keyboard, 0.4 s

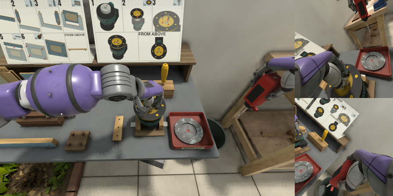R 348 294 275, 0 100 0, -21 0 98, 35, tips 13 21 124, 21 71 125, 4 72 125, -13 63 121. L 22 401 292, 5 100 5, -70 7 -71, 10, tips 14 -35 124, 24 -59 125, 6 -59 125, -10 -40 65. Base. Head 0 50. Camera 562, 0 77 64, 100 0 0

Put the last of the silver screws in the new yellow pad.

R> a44 r27 w7 x15 thumb 1 0 1 index 1 1 1 ring 1 1 0 L> a3 r37 e1 l1 thumb 0 1 0
